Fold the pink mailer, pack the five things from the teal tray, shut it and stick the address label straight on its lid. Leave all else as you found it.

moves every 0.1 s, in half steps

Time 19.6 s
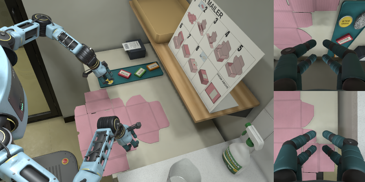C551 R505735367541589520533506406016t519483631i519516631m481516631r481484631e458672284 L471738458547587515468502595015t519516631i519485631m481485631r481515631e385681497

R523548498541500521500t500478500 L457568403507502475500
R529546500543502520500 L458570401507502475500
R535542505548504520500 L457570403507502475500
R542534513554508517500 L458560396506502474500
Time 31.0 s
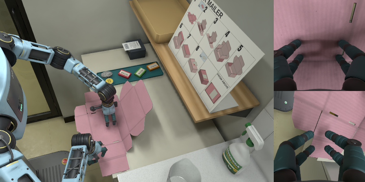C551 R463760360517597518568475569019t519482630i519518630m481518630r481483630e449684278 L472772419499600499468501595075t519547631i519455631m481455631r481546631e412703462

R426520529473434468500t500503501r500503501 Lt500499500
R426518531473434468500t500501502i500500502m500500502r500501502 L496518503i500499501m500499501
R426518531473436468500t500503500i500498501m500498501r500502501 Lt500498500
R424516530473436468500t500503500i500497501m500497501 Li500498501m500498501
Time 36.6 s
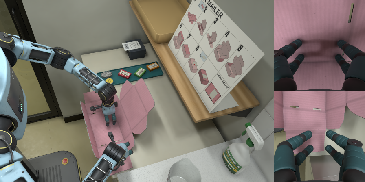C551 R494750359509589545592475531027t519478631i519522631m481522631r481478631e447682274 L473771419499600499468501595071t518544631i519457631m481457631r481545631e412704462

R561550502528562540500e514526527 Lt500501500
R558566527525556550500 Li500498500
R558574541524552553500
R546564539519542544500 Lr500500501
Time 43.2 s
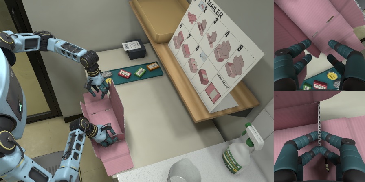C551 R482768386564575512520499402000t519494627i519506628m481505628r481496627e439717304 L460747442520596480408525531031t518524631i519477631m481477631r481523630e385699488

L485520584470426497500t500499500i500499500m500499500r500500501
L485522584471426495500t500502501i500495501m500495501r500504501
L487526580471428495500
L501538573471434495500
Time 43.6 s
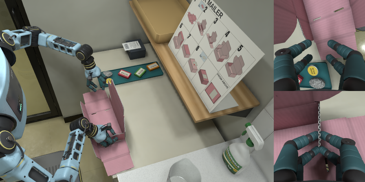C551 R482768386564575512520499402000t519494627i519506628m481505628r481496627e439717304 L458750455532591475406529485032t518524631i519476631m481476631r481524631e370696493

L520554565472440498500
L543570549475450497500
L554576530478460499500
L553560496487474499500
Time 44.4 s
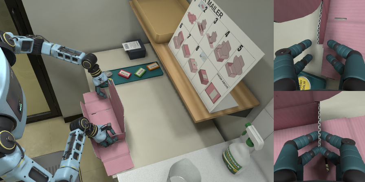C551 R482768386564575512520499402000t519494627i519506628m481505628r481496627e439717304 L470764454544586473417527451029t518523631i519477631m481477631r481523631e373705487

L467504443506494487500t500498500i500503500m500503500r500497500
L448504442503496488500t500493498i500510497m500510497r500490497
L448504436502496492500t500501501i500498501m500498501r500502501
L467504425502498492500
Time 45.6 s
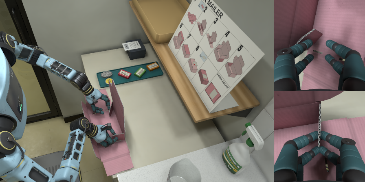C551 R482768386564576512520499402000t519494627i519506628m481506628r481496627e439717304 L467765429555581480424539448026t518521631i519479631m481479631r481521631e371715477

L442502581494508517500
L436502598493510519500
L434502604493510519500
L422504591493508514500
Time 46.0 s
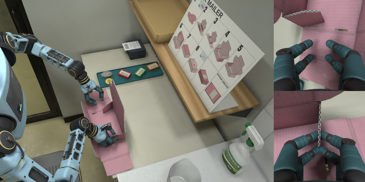C551 R482768386564576512520498402000t519494627i519506628m481506628r481496627e439717304 L455765445546585474418529451026t518521631i519479631m481479631r481521631e362704488

L408506569494506513500i500500501
L394506528497504512500
L386504493497504512500
L380502468498504510500
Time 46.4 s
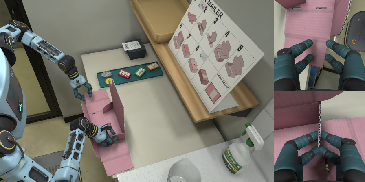C551 R482768386564576512520498402000t519494627i519506628m481506628r481496627e439717304 L437766449540587471415523452026t518521631i519479631m481479631r481521631e352690495

L383500454496506509500
L409500435496504509500
L446498422497504507500
L504498435
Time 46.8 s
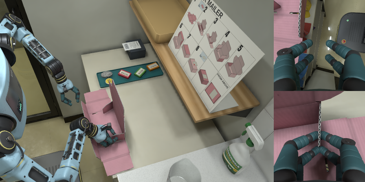C551 R482768386564575512520498402000t519494627i519506628m481505628r481496627e439717304 L423765438536588469414519454026t518521631i519479631m481479631r481521631e347683497

L553500458e524574476
L586500481
L601500488
L592498475
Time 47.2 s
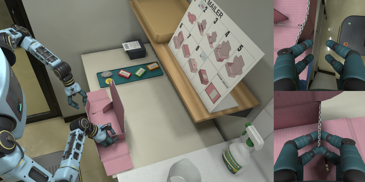C551 R482768386564576512520498402000t519494627i519507628m481506628r481496627e439717304 L436765435536588468413519454025t518521631i519480631m481479631r481521631e352696493

L577498454i500499500
L555498431
L538498419i500499500
L523500423i500499500
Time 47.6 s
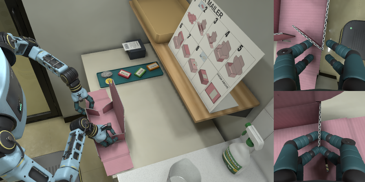C551 R482768386564576512520498402000t519494627i519506628m481505628r481496627e439717304 L444765424535588468413518454026t518521631i519479631m481479631r481521631e361708485

L514500438
L505502461
L501502485
L495502524
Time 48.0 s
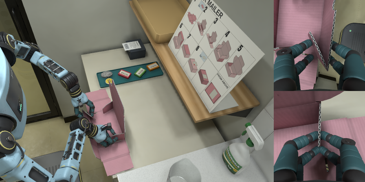C551 R482768386564576512520499402000t519494627i519506628m481505627r481496627e439717304 L445765418536588469413519454027t518521631i519478631m481479631r481521631e365712481

L494502555
L496500556
hold
hold
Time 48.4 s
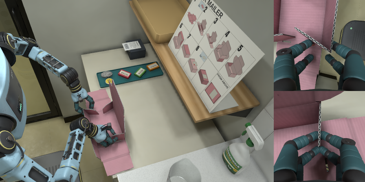C551 R482768386564576512520498402000t519494627i519506628m481505627r481496627e439717304 L444765425536588468413519454028t518522631i519478631m481479631r481521631e361708485

Li500501499
hold
Li500502499
Lt501498500
Li500502500
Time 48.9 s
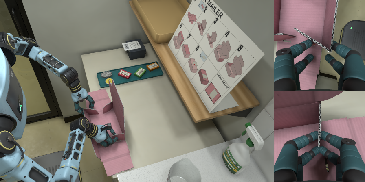C551 R482768386564576512520499402000t519494627i519506628m481505627r481496627e439717304 L444765425536588469413519454027t519522631i519479631m481479631r481521631e361708485

L506504501
Lt500497499
hold
hold
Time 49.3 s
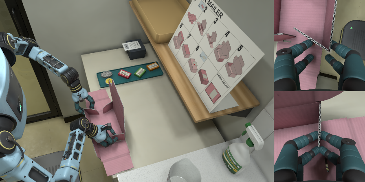C551 R482768386564576512520498402000t519494627i519506628m481505627r481496627e439717304 L445765425536588468413519454026t519521631i519479631m481479631r481521631e362708485

hold
L494502541
L487500580503498499500t499505499i500495500m500494500r500506500
L480492608517496492500t499518499i500483500m500483500r500516500
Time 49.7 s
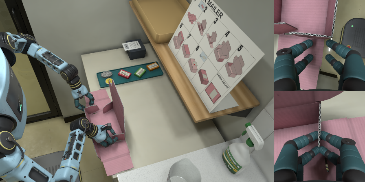C551 R482768386564576512520499402000t519494627i519506628m481505627r481496627e439717304 L443765433536588470414520454029t519523631i519478631m481477631r481523631e359704488

L480484608534492485500t500518500r500516500
L479478601552488478500t500512501
L475478595564486473500
L459488587569486466500
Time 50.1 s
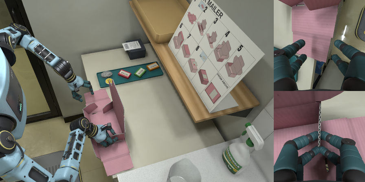C551 R482768386564576512520499402000t519494627i519506628m481505627r481496627e439717304 L439762452549587498421544458059t518538631i519463631m481463631r481537631e352694493

L445498574567490465500
L454502547550494475500
hold
hold
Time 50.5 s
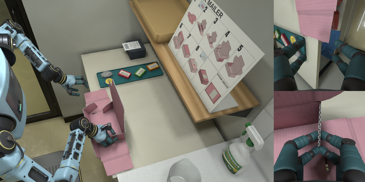C551 R482768386564576512520498402000t519494627i519506628m481505627r481496627e439717304 L432762460560577522429563469059t518538631i519462631m481462631r481538631e345689494

hold
hold
hold
R503524499497500505500 L510534502501502498500
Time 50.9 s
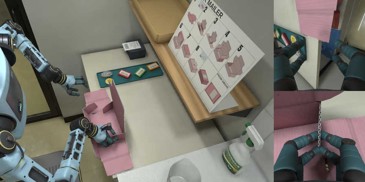C551 R482768386564576512520498402000t519494627i519506628m481505627r481496627e439717304 L432762460560577522429564470059t518538631i519462631m481462631r481538631e345690494

R503522499e489510506 L519562507e505536485
R503522499497500507500e484512506 L531568510501504498500e509544480
Re482514505 L542552515
R504522497497498507500 L551530518
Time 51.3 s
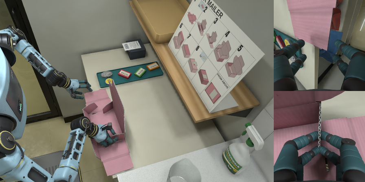C551 R482768386563577511520498402000t519494627i519506628m481506628r481496627e437718304 L437772462561576522430565471059t518538631i519462631m481462631r481538631e346696490

Re485512504 L557516520
L543506516
hold
L510500502
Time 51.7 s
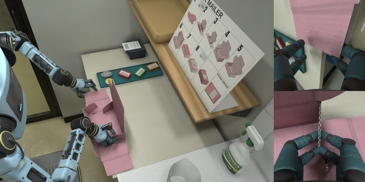C551 R482768386562577511520498402000t519494627i519507628m481505628r481496627e435719304 L443773465561576522429565471059t518538631i519462631m481462631r481538631e349700489

hold
hold
hold
R503514499
R503508499e489506504 Lt500499499
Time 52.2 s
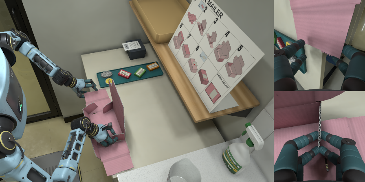C551 R482768386562577511520498402000t519494627i519507628m481506628r481496627e435719305 L444773465561576522430565471059t518538631i519462631m481462631r481538631e350700489

R504502500e487508505
R504498500e484510506
Re485508504
R499502497 Lt500501500
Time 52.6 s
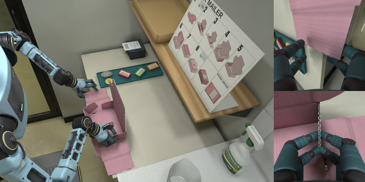C551 R483767386561578511521498402000t518494627i519506628m481506628r481496627e433721305 L444774465561576522429565471058t518537631i519462631m481462631r481538631e350700489

R497508496t500513494i500478487m500478487r500520488e480510504
R495516496t500510496i500482490m500482490r500516491e478512505 L497498496
R495520496e475514506 L499490497
R495522496t500512495i500479488m500479488r500519489e480512506 L499478497
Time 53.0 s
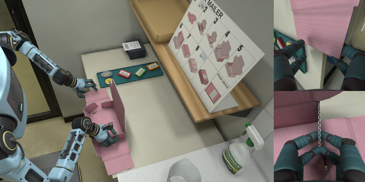C551 R483768386562578511521498402000t519493628i519507628m481506628r481496627e430723306 L444773465561576522429565471059t518538631i519462631m481462631r481538631e349700489

R497522496t500514493i500476486m500476485r500522486 L503456499499500502500
Rt500515492i500474484m500475484r500524485 L504438495496500503500t500499501
R497522496 L507420490490500502500
L509410485483500499500
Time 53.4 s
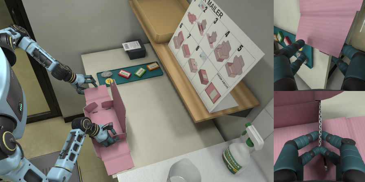C551 R483768386562577511521498402000t520494627i519507628m481506628r481496627e428723306 L444762464561577519429563469060t518539631i519462631m481462631r481538631e350695492

L513404473480500495500
L517402459477500492500
L523406442477500492500t500497500
L529414430477502493500
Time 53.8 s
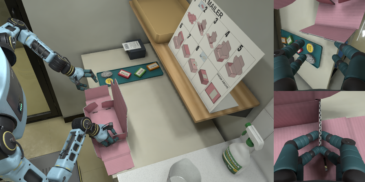C551 R483768386562578511521498402000t520494627i519507628m481506628r481496627e428723306 L447746457564576510432562461059t518538632i519462631m481462631r481538631e350688496

L534430419478502501500
L537448416478504505500t501499499e552560478
L528468436t500500499
L516486466492502503500t500501500
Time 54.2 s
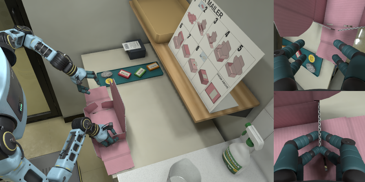C551 R483768386562578511521497402000t519494627i519507628m481506628r481496627e428723306 L452737444563578500430556456058t519536631i519462631m481462631r481538631e357696493

L506496487
hold
hold
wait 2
L513540501487502505500t500488500i500512500m500512500r500488500
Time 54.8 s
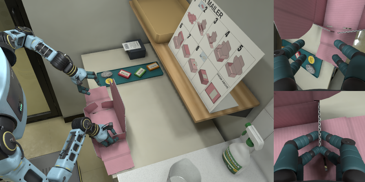C551 R483768386562578511521497402000t519494627i519507628m481506628r481496627e428723306 L452737444562578500430556456059t518537631i519462631m481462631r481538631e358697493

L524580505475506510500
L532610506467508513500t500488500i500512500m500512500r500488500
L531614504467508513500m500505500
L525606494473508514500t500495500i500505500m500505500r500495500
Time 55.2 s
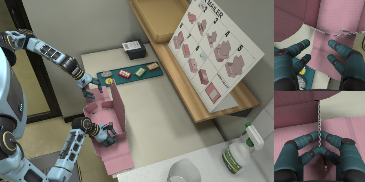C551 R483768386562578511521497402000t519494627i519507628m481506628r481496627e428723306 L456752444557581485425543450034t518524631i519474631m481474631r481526631e359700491

L519590483482506514500i500505500m500505500r500495500
L515564474492506512500t500494498i500508498m500509498r500492498
L514538469t500499500i500502500m500503500r500498500
L513518468
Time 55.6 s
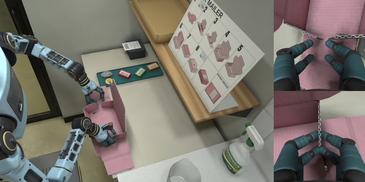C551 R483768386562578511521497402000t519494627i519507628m481506628r481496627e428723306 L459765440550583477420534450023t518519630i519480630m481481630r481520630e363706487

L513508468
L509504476
L504500486
L495494511
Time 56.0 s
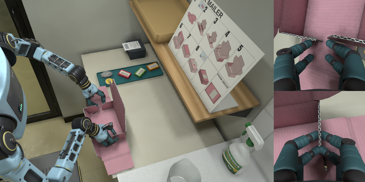C551 R483768386562578511521497402000t519494627i519507628m481506628r481496627e428723306 L460766436550583477420534450026t518521631i519479631m481479631r481521631e365709484

L480486537t500506500i500494500m500494500r500506500
L458478556511498501500t500517500i500483500m500483500r500517500
L440472562524498500500i500484500r500516500
L422468563539496501500
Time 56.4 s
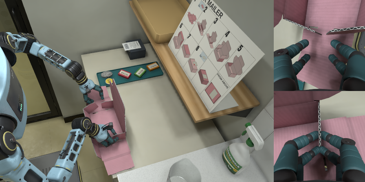C551 R483768386562578511521497402000t519494627i519507628m481506628r481496627e428723306 L454763444550584481421537452050t518534632i519468631m481468631r481532631e359703489

L410468564552494498500
L410484564561492489500
L419506559563494479500
L443532542548496478500
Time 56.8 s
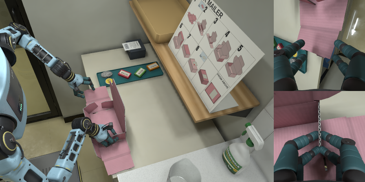C551 R483768386562578511521498402000t519494627i519507628m481506628r481496627e428723306 L440760456555583510425555463059t518538631i519463631m481463631r481537631e349693494

L471548524530498483500e477512487
L500550513516498490500
L524542511
L543524516
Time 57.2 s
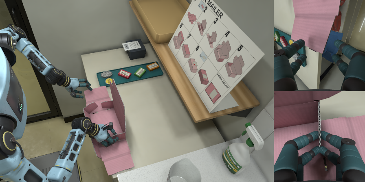C551 R483768386562578511521497402000t519494627i519507628m481506628r481496627e428723306 L438768461561576522430565471059t518538631i519462631m481463631r481538631e347696491

L553510518
L544502514
hold
hold
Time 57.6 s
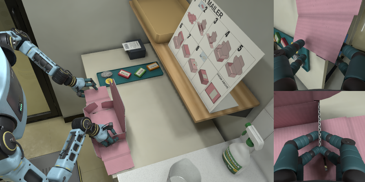C551 R483768386562578511521497402000t519494627i519507628m481506628r481496627e428723306 L445769463561576522430565471059t518538631i519462631m481463631r481538631e350699490

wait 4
L501500498
hold
hold
R501512498498502510500 L501494498
R503504499495502515500e497504516 L503488499499500502500
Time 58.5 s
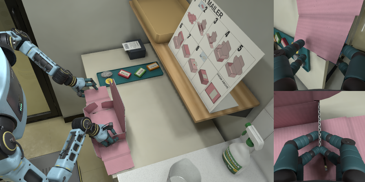C551 R482768386561578511521497402000t519494627i519507628m481506628r481496627e429723306 L445769463561576522430565471059t518538631i519462631m481463631r481538631e350699490

R507496499493500519500 L503482499
R509488500493500519500e500504524 L503476499498502504500
R506488501e501504521 L504460495493502501500
R503492499498500508500e499502513 L505444489487500499500
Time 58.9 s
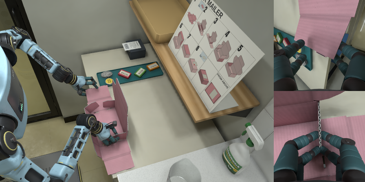C551 R484766386553584508520496402000t519494627i519507628m481506628r481496628e429724310 L445765463560577521429563470059t518538631i519462631m481463631r481538631e351697491

L508432479484500497500
R496498498499500502500t499510495i500481489m500481489r500516490 L509428471483500494500
R496500498t499504499i500489495m500490495r500508496 L510430465484500492500
Rt499503500i500490496m500491496r500507497 L512434459484500492500t500499499
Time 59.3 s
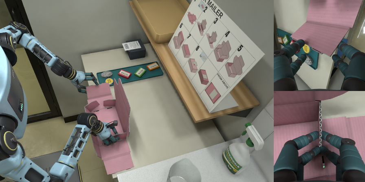C551 R483766386552585507520496402000t519493628i519507629m481506628r481496628e428724311 L447753459562577513431562464060t518538631i519462631m481463631r481538631e351692494

Rt500506498i500487494m500487494r500510495 L514440456483500494500
R499504497t500509496i500484491m500484491r500514492 L518448453484500497500
R499512497503500495500t500511494i500480489m500481489r500517490 L518460453485502499500t500498500
R497518496506500487500t500513493i500478487m500478487r500520488 L518470453488502503500
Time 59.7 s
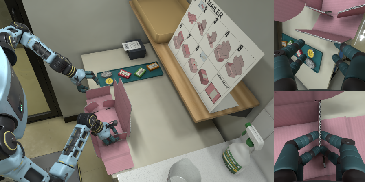C551 R483766386552585507520496402000t519493628i519507629m481506629r481495628e428724310 L450744452564577506432560459059t518538631i519462631m481463631r481538631e353693494

R494526495506500483500t500514492i500475484m500476484r500523485 L517478455488502503500
R493526497507498481500t500515492i500474483m500474483r500524484e471508486 L517482459489502504500t501499500
R493522497t500516492i500473483r500525484e476508491 L512488470
Lt501500500
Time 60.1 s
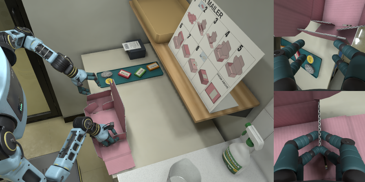C551 R483768386561579511520497402000t519493628i519506629m481506628r481496628e425725308 L452740445562578501430556456058t519536631i519462631m481463631r481538631e357698492

L503498493497500501500
Lt500501501
hold
Lt500502501
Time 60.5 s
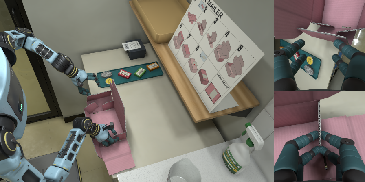C551 R483768386561578511521497402000t519494628i519506629m481506628r481496628e424725308 L453740444562578500430555455058t519536631i519462631m481463631r481538631e358699492

L504506495489498506500t500502500
L508512493465494512500
L512516488446490521500e505486509
L514518484433488526500
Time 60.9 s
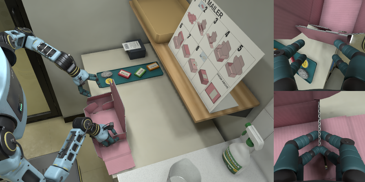C551 R483768386561578511521497402000t519494628i519506629m481506628r481496628e424725308 L453742443557581489428543446058t519537631i519462631m481463631r481538631e358698492

L515518483429488529500t500502500
L515522478430490531500
L513524473431494534500
L512528470430496536500
